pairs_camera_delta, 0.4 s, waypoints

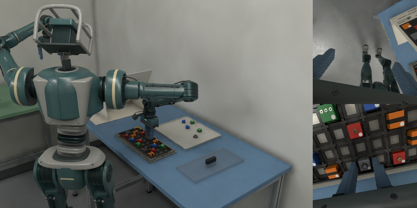R -39 178 1812, -1 92 40, -59 -33 74, 29. L -607 -270 1891, 0 92 40, 100 3 -7, 110. Base. Camera 910, 0 -92 -40

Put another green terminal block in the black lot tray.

R: position x=+1 y=-17 z=-6 rotation rx=+0.0 ry=+0.1 rz=+0.0 grip=+3 | base forward=+0 left=+0 turn_left=+0.0
